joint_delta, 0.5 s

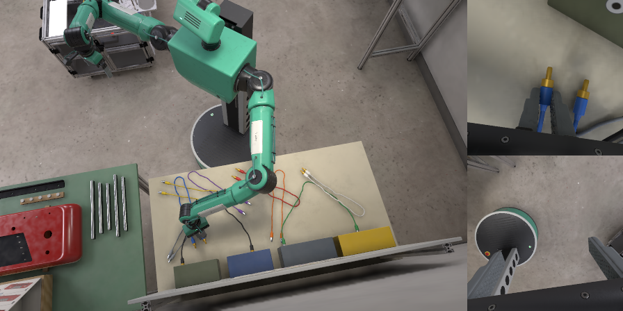R joints 48 90 -16 129 -69 114 -136, 348 -434 375, 0 0 -100, 0 -100 0, 110. L joints 88 34 -119 78 70 -69 116, 705 324 24, 20 36 -91, 88 -47 1, 15. Torso joints 675. Base. Camera 729 568 1546, -28 -21 -94, -53 84 -3

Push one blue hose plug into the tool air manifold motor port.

R500498500500499501501500 L570577494580489523351485 B500500500
